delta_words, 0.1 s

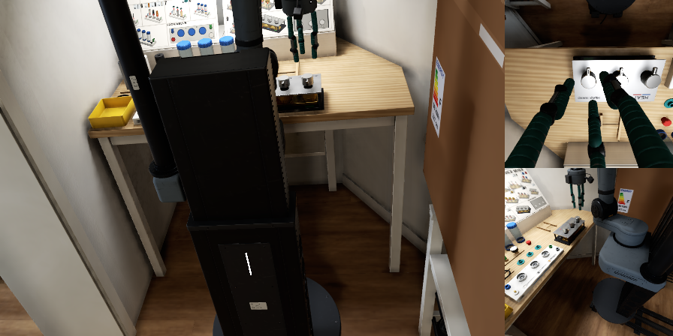R 66 617 1362, 1 100 1, -81 1 -59, 48. Base. Camera 1632, -9 60 79, 99 15 0

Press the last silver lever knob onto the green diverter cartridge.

R up 13 near 6 tipnear 1 B500500500
